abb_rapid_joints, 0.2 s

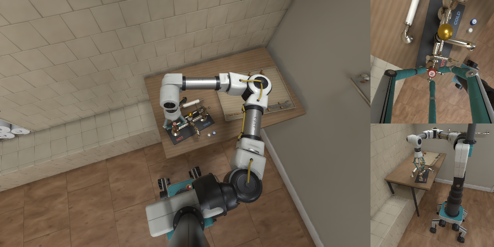R joints 93 38 -88 112 -90 92 77, 430 -67 921, 0 -1 -100, -100 5 0, 36, tips 0 -24 199, 21 13 199, -21 13 200. Torso joints 317. Base. Camera 85 -23 1816, 34 -11 -93, -30 -95 0
MoveAbsJ [93.1,37.8,-88.0,111.9,-89.8,92.2,77.1], vmax, fine, tool0;
g_MoveTo 36.0;
Set_thumb [0.0,-24.0,199.3];
Set_index [21.2,12.6,199.2];
Set_middle [-21.1,12.6,199.8];
Set_torso [316.6];
Set_base [0.0,0.0,0.0];

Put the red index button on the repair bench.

MoveAbsJ [92.8,37.9,-88.8,112.0,-90.5,91.3,77.1], vmax, fine, tool0;
Set_thumb [0.0,-23.6,199.2];
Set_index [20.8,12.2,199.1];
Set_middle [-20.7,12.1,199.7];
